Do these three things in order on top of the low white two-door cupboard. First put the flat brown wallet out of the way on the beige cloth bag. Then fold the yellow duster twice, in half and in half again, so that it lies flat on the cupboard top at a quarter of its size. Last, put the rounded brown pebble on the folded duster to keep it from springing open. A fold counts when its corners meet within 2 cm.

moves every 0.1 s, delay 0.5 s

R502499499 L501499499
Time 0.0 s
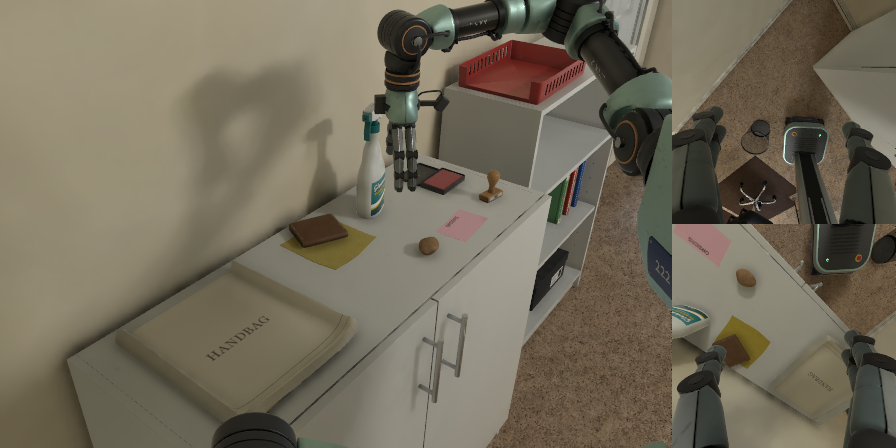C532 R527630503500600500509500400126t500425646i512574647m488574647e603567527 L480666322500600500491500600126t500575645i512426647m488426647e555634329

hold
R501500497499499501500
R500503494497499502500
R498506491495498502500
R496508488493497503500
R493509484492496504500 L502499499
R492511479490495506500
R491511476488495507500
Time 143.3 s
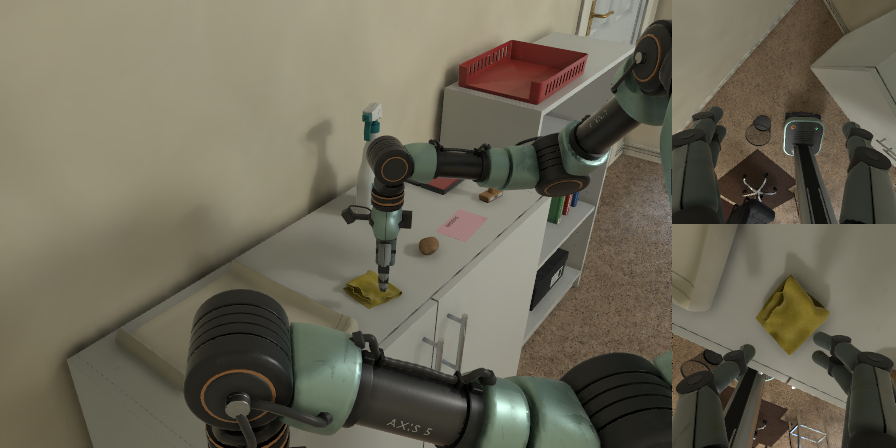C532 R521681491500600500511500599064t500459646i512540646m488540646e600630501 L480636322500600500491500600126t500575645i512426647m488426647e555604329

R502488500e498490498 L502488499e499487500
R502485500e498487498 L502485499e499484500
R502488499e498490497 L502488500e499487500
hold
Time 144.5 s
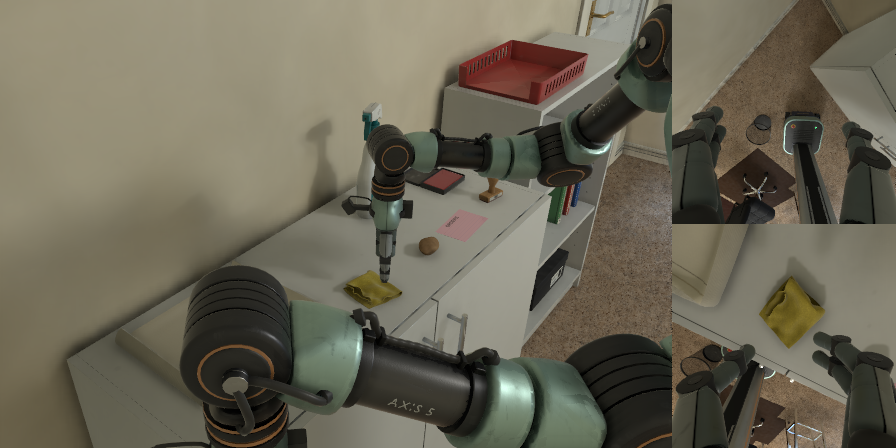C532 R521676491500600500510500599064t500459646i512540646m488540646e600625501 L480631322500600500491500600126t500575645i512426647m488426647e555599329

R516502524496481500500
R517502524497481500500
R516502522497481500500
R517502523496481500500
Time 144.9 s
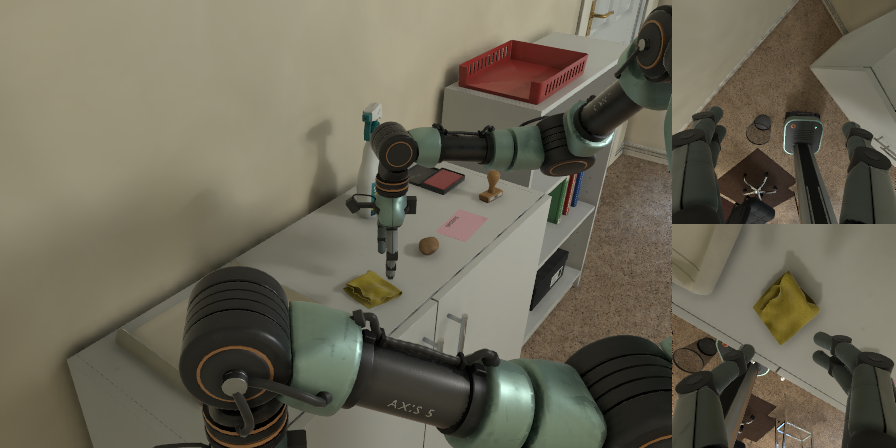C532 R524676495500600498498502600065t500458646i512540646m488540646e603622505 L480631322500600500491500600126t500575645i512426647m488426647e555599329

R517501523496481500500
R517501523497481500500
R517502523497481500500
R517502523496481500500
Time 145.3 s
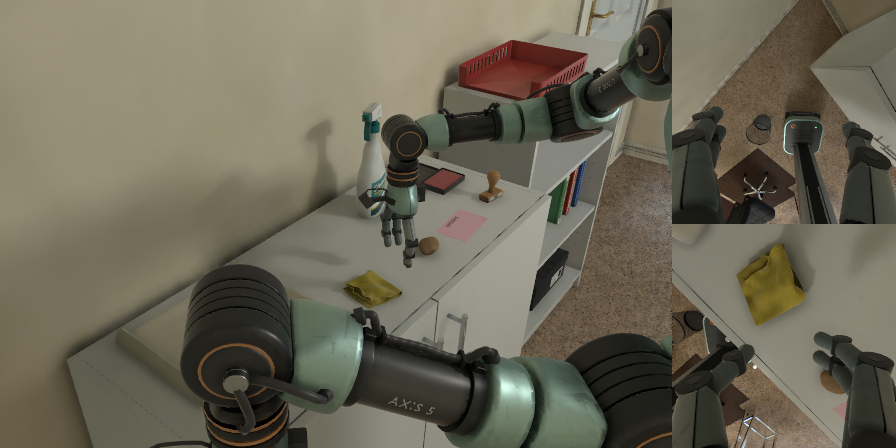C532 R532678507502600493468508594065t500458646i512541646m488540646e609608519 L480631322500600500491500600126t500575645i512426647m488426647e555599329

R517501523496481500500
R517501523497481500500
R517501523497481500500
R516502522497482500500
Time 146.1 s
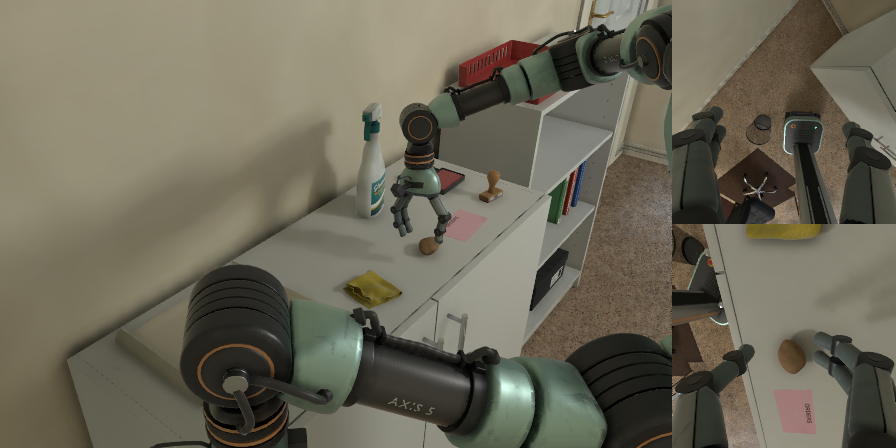C532 R544680525508599485425516564065t500458646i512541646m488540646e612590528 L480631322500600500491500600126t500575645i512426647m488426647e555599329

R503518498509499508500
R502515498504500505500
R501509499502501502500
hold
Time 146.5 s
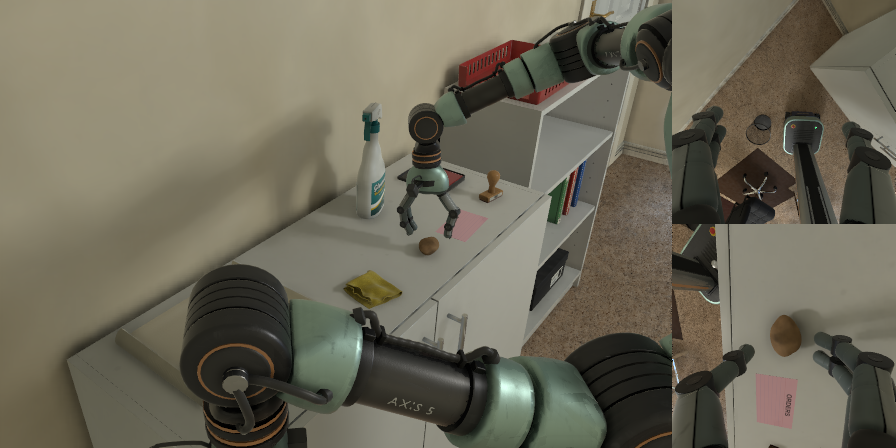C532 R549685533506600492412509547065t500458646i512541646m488540646e614584530 L480631323500600500491500600126t500575645i512426647m488426647e555599329

hold
hold
hold
hold
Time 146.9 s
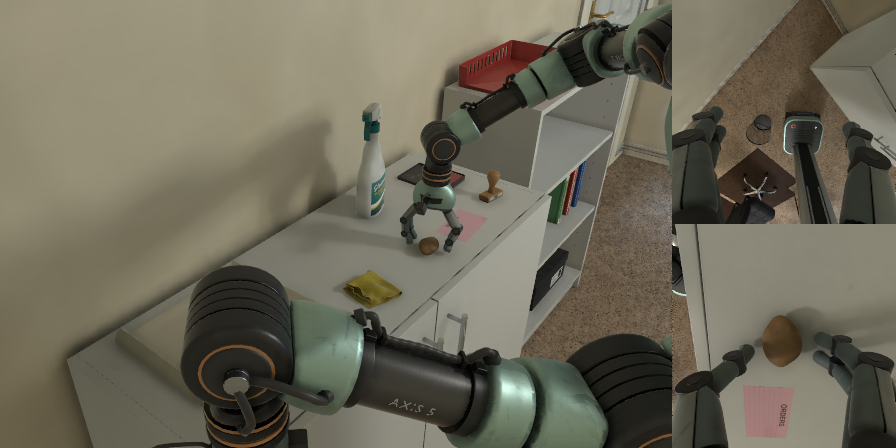C532 R550692533498600501412498547065t500458646i512541646m488540646e617588529 L480631322500600500491500600126t500575645i512426647m488426647e555599329

R502498499
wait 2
R501500496500502500500t500504500i500496500m500496500
R501502493500503500500t500512500i500488500m500488500
R501502494t500512500i500488500m500488500
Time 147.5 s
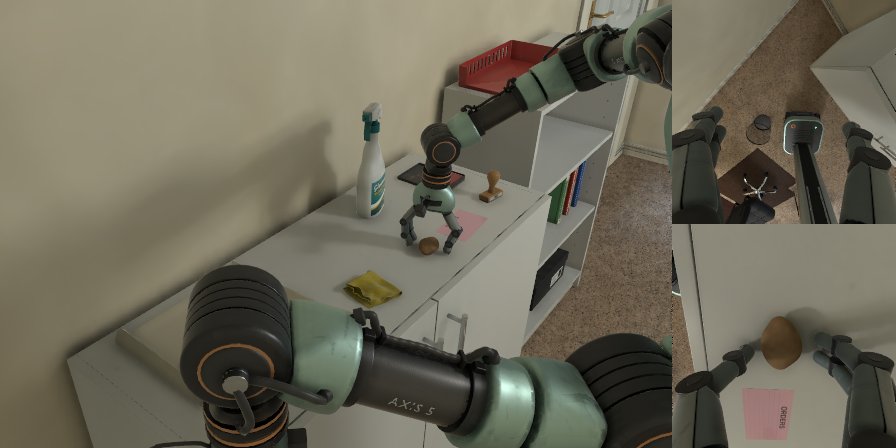C532 R549692533498600501412498547065t500458646i512541646m488540646e617590529 L480631322500600500491500600126t500575645i512426647m488426647e555599329

Rt500512500i500488500m500488500
Rt500513500i500489500m500489500
Rt500505499i500497500m500498500
R500501501t500506498i500497499m500497499
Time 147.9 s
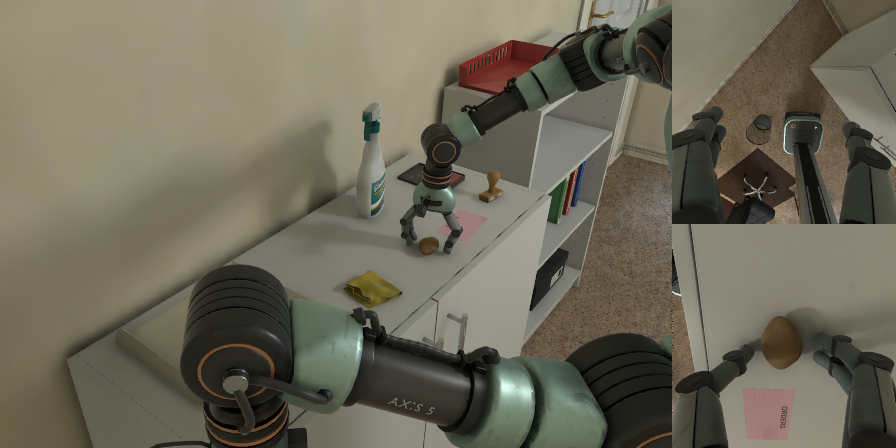C532 R549693533498600501413498548064t500459646i512540646m488540646e618590529 L480631322500600500491500600126t500575645i512426647m488426647e555599329

hold
Rt500507499i500496499m500495499
Ri500496499
hold
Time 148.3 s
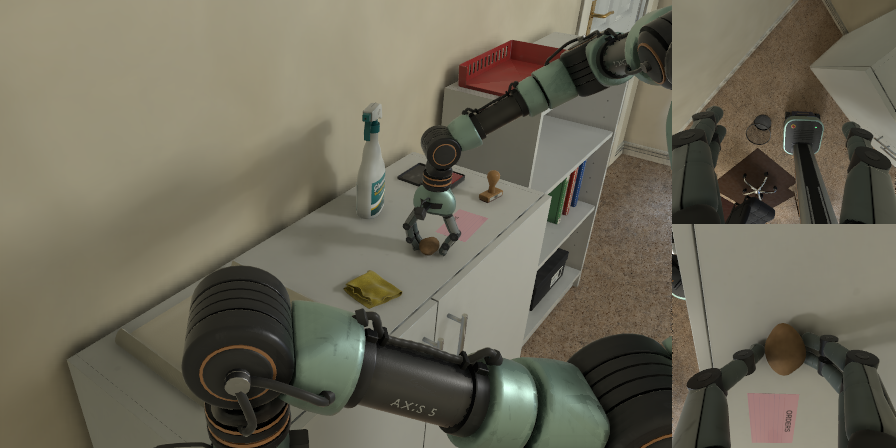C532 R550693531499600501413498550037t500471646i512526647m488526647e618592528 L481631322500600500491500600126t500575645i512426647m488426647e555599329

hold
hold
hold
hold
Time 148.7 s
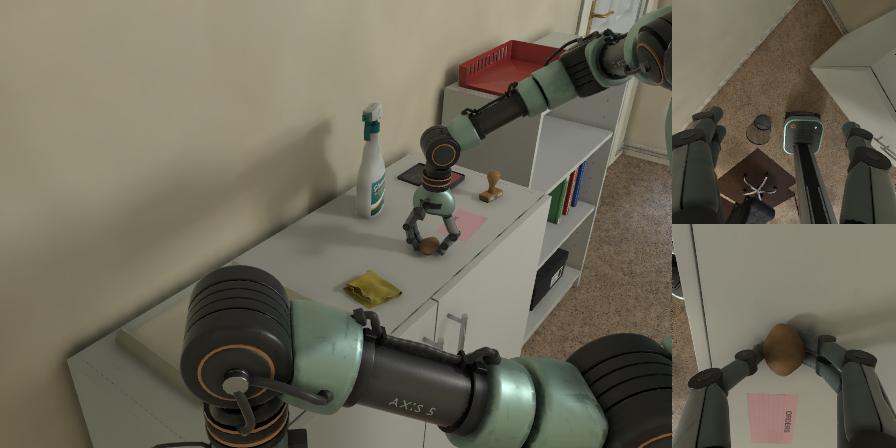C532 R549693531499600501413498550035t500473645i512525646m488525646e618592528 L480631322500600500491500600126t500575645i512426647m488426647e555599329

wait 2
R501499500
R501497500
R501496500
R501494500
R501491499
R501489499
R502492499
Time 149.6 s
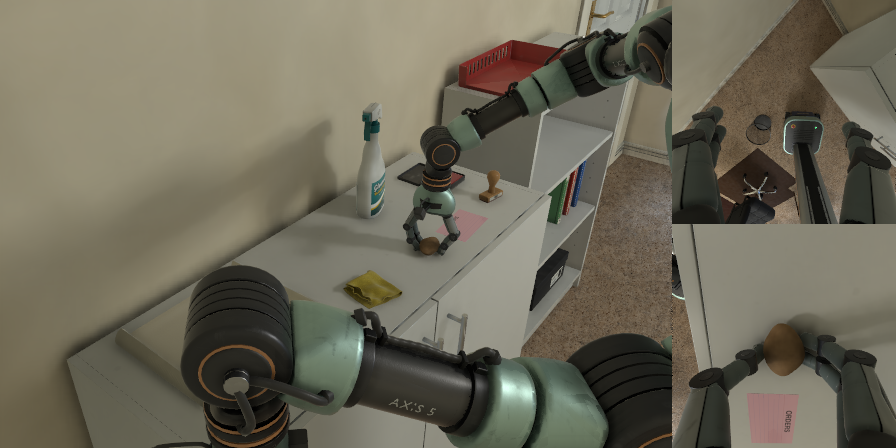C532 R549693531499600501413498550034t500473646i512525646m488524646e618592528 L480631322500600500491500600126t500575645i512426647m488426647e555599329

hold
hold
hold
hold
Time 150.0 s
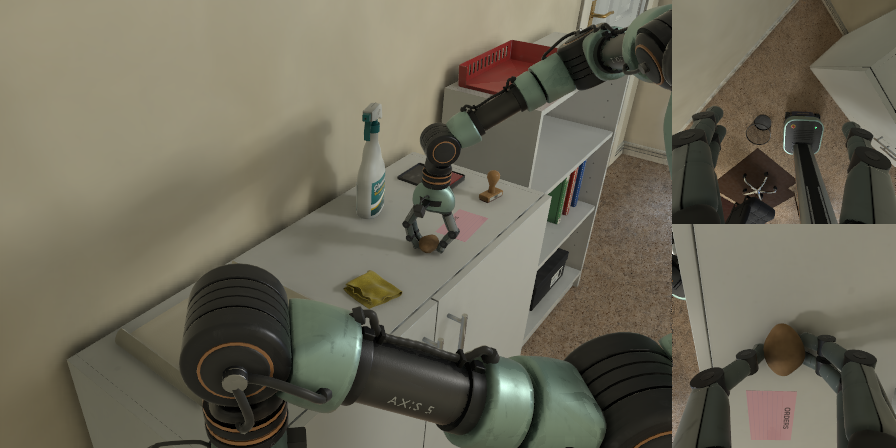C532 R549691531498600501413498550034t500473646i512525646m488524646e616586530 L480631322500600500491500600126t500575645i512426647m488426647e555599329

R502490500496501496500
R501483500491501493500
R497479499489500491500
R495480495489500491500
R488486484494500495500
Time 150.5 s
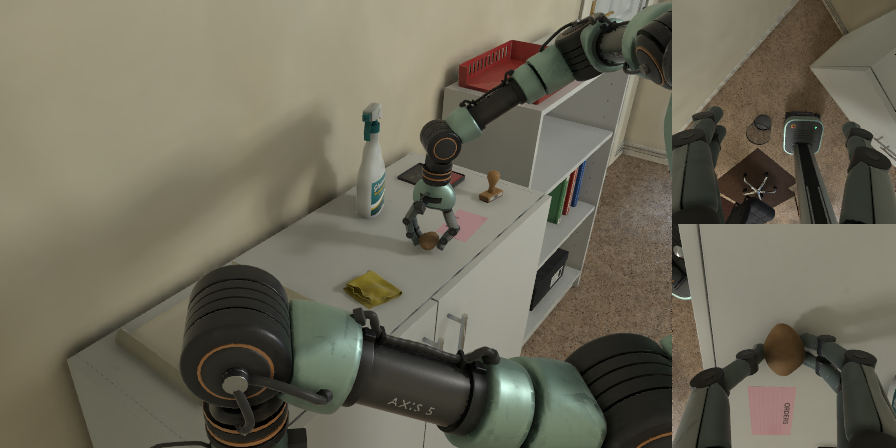C532 R549690531498600501413498550034t500473646i512525646m488524646e616585530 L480631322500600500491500600126t500575645i512426647m488426647e555599329

R481493475501500500500
R475496467504500503500
R472497466505500504500
R471498465505500505500
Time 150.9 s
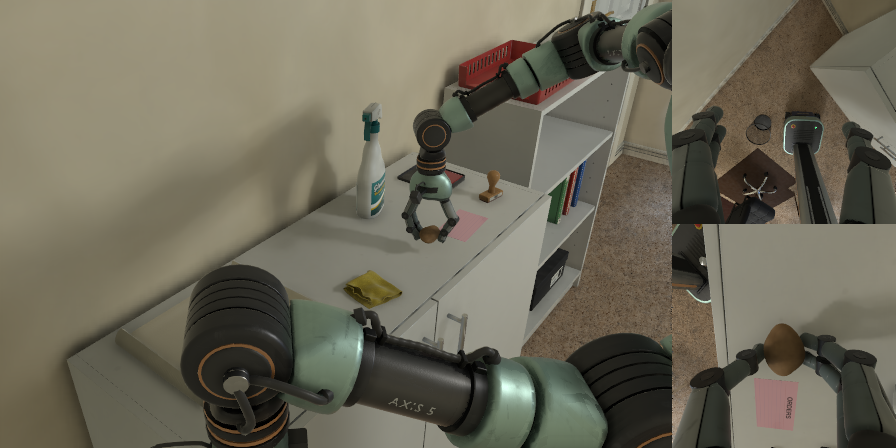C532 R549685532507599491414510550034t500473646i512525646m488525646e614586530 L480631322500600500491500600126t500575645i512426647m488426647e555599329

R470499465505500505500
R471499466505500504500
R471499466504500504500
R473499467504500504500
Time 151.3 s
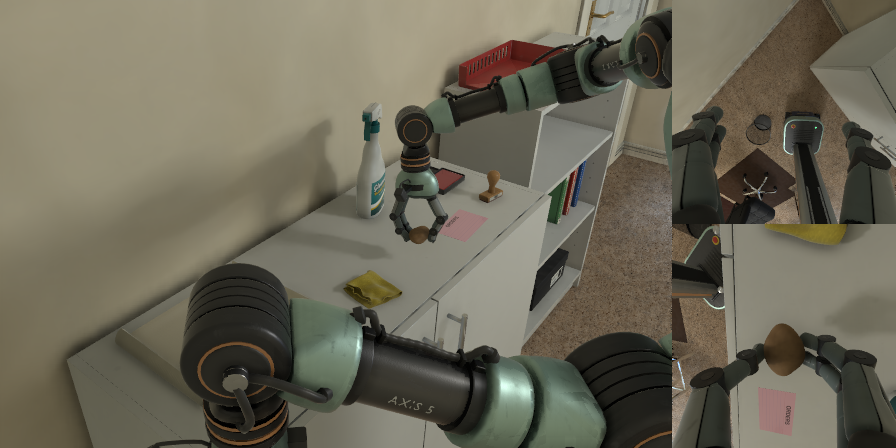C532 R541681523509599488414514550034t500473646i512525646m488525646e611598525 L480631323500600500491500600126t500575645i512426647m488426647e555599329

R475501469504500504500
R483507478504500503500
R492513487
R498516494
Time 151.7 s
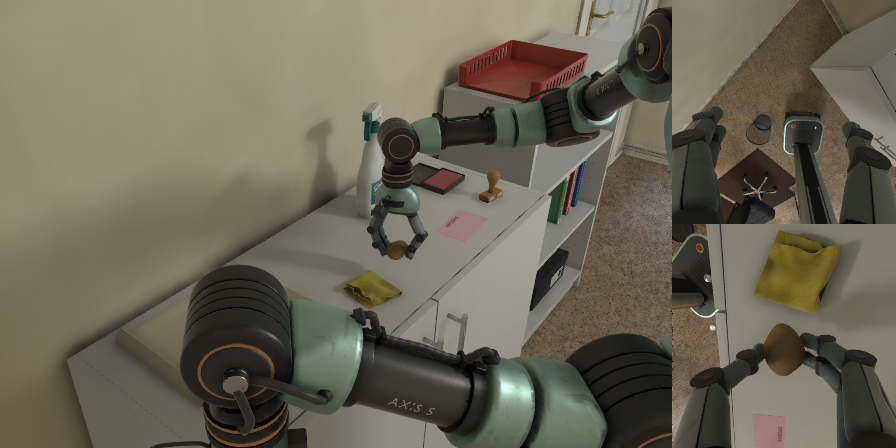C532 R528681509503600495414505550034t500473646i512525646m488525646e605615513 L480631322500600500491500600126t500575645i512426647m488426647e555599329

R500516498
R501513500
R501509500
R501505500
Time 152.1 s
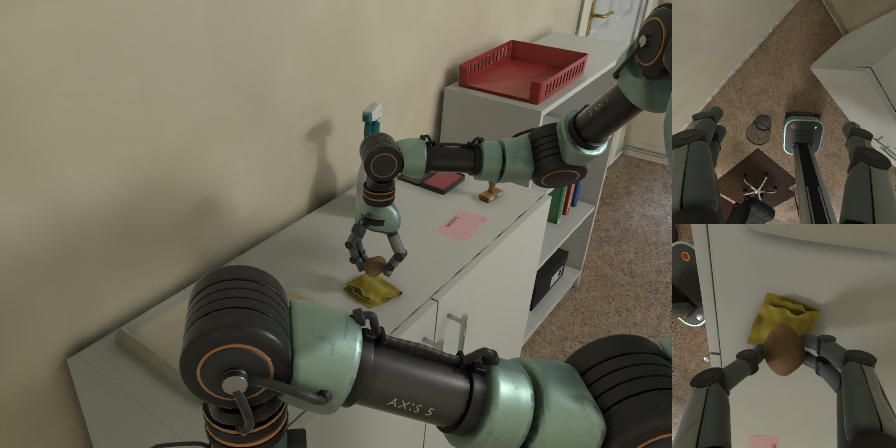C532 R517683497498600501414498550034t500473646i512525646m488525646e598626499 L480631322500600500491500600126t500575645i512426647m488426647e555599329

hold
hold
hold
hold
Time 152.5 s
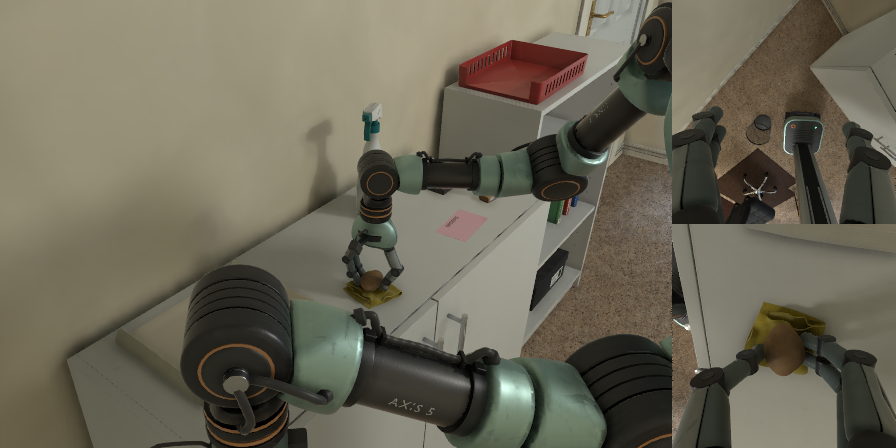C532 R516690495498600501414498550034t500473646i512525646m488525646e597629494 L480631322500600500491500600126t500575645i512426647m488426647e555599329

hold
hold
R501499500
hold
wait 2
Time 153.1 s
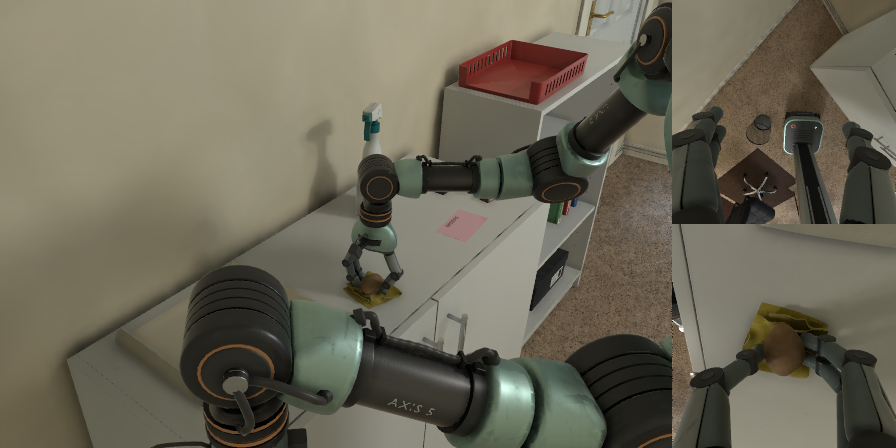C532 R516692496498600501414498550034t500473646i512525646m488525646e597629494 L480631322500600500491500600126t500575645i512426647m488426647e555599329

Rt500504499i500497500m500497500
Rt500499499i500502500m500502500
Rt500493500i500508500m500508500
Rt500491500i500510500m500510500
Rt500492500i500508500
Rt500496500
hold
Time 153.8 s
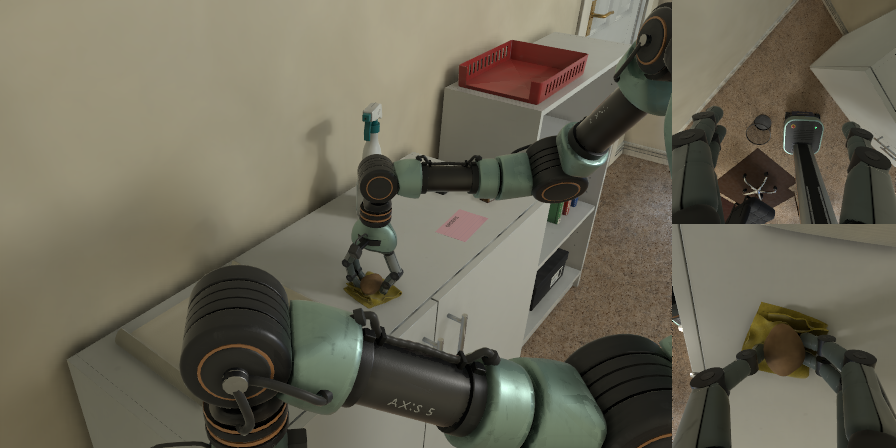C532 R516692496498600501414498550034t500473646i512525646m488525647e597629494 L480631322500600500491500600126t500575645i512426647m488426647e555599329

hold
hold
hold
R501495499
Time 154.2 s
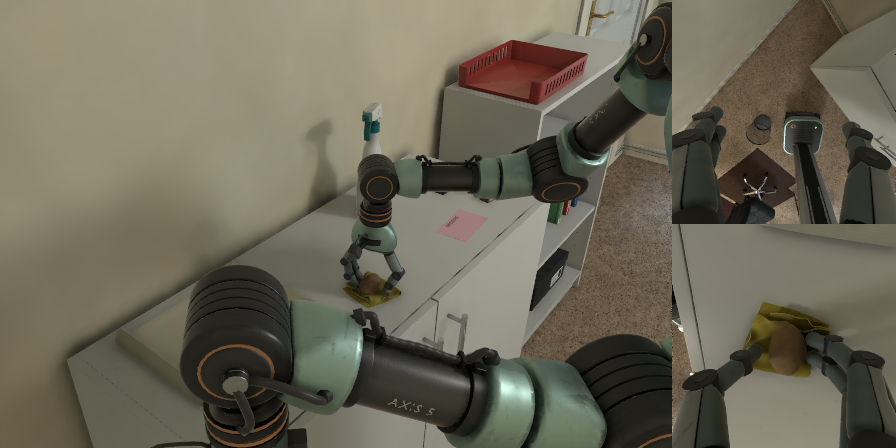C532 R516692496498600501414498550050t500466645i512533646m488533647e597629494 L480631322500600500491500600126t500575645i512426647m488426647e555599329

R501489499
R501485500
R502483500
R503479499
R506471497
R508465496
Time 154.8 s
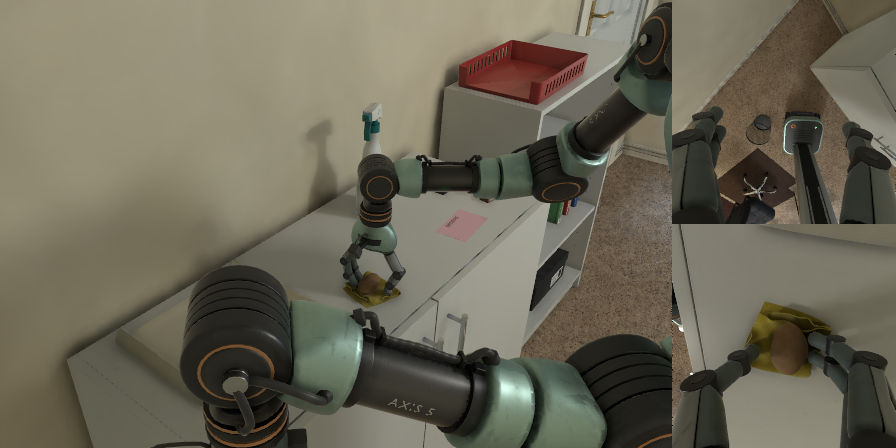C532 R516691496498600501414498550053t500464645i512534646m488535647e597629494 L480631322500600500491500600126t500575645i512426647m488426647e555599329

R510460496
R510463496
R508469497
R505480498
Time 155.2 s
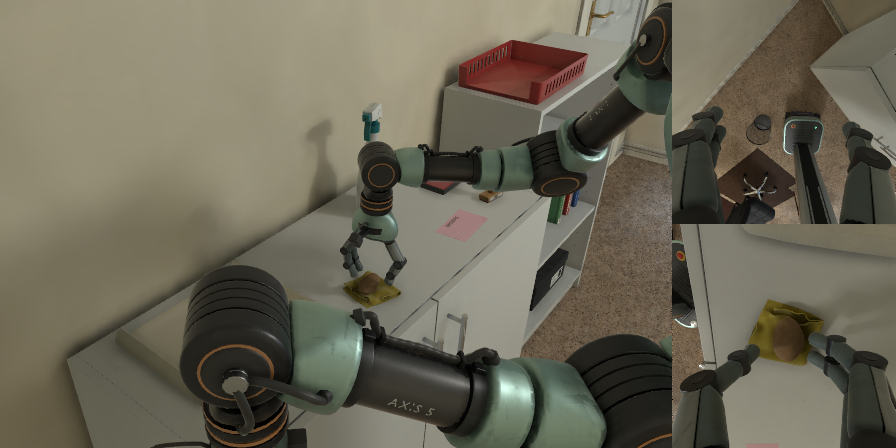C532 R516684496498600501414498550053t500464645i512535646m488535647e597627497 L480631322500600500491500600126t500575645i512426647m488426647e555599329

hold
hold
hold
hold
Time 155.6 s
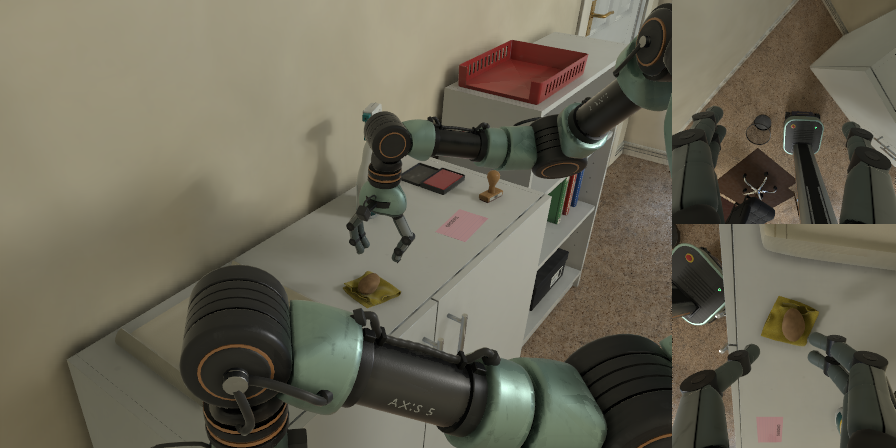C532 R519669494498600501414497550053t500464645i512535646m488535647e599622504 L480631322500600500491500600126t500575645i512426647m488426647e555599329

hold
hold
hold
hold
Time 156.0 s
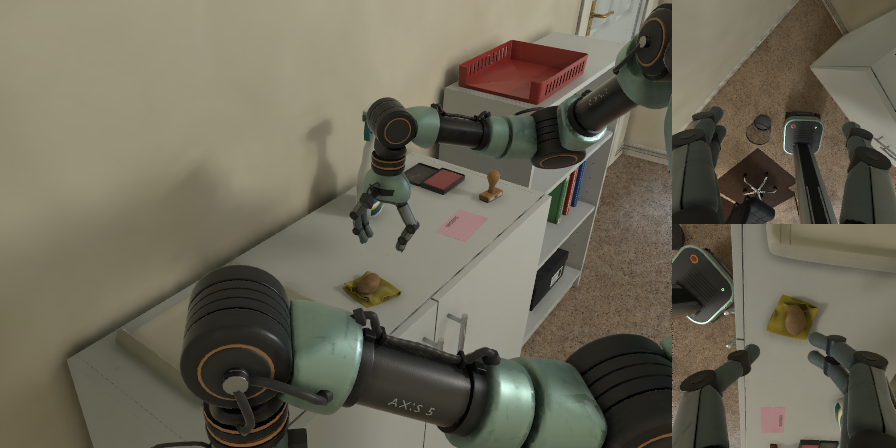C532 R520664494498600501414498550053t500464645i512535646m488535647e599619507 L480631322500600500491500600126t500575645i512426647m488426647e555599329

hold
hold
hold
hold
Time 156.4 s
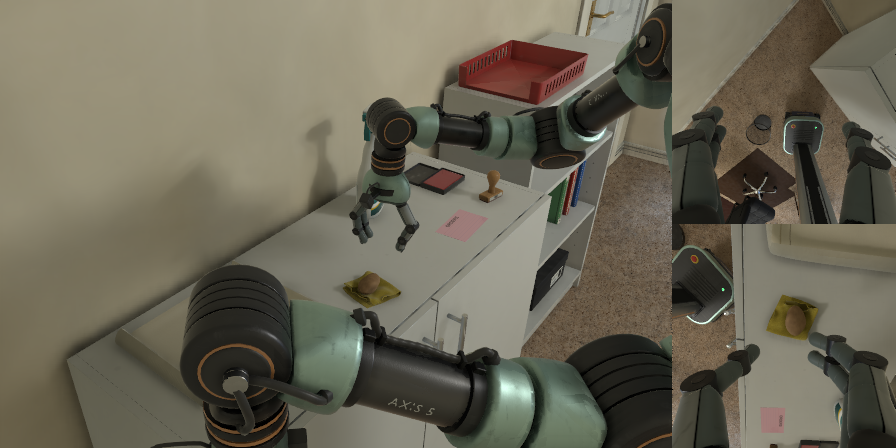C532 R520664494498600501414498550053t500464645i512535646m488535647e599619507 L480631322500600500491500600126t500575645i512426647m488426647e555599329

hold
hold
hold
hold
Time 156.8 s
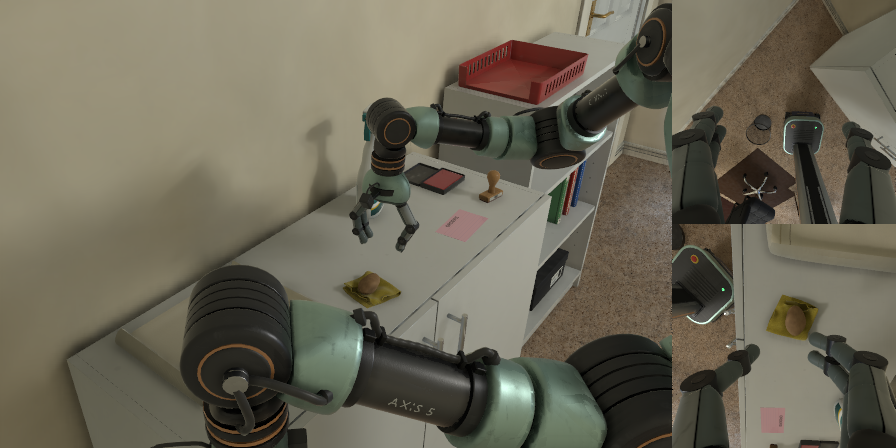C532 R520664494498600501414498550053t500464645i512535646m488535647e599619507 L480631322500600500491500600126t500575645i512426647m488426647e555599329

done
